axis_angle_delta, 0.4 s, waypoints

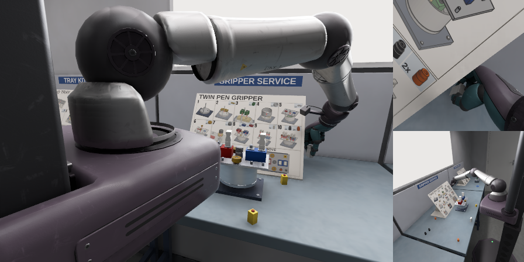R 770 -134 54, 0 0 -100, 80 60 0, 9, tips 15 29 124, 16 63 126, 7 44 68, -9 40 60, -21 40 54. Base. Camera -107 -240 311, 78 58 -23, 60 -80 1

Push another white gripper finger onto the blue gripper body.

position: -0.3 0.0 11.8; rotation: 0.00 0.03 -1.00 1.6; gripper: 0.0; thumb: 0.1 1.4 -0.4; index: 0.2 -1.5 -0.5; middle: 0.0 0.0 -0.3; ring: -0.1 0.0 -0.3; little: 0.0 0.1 -0.2
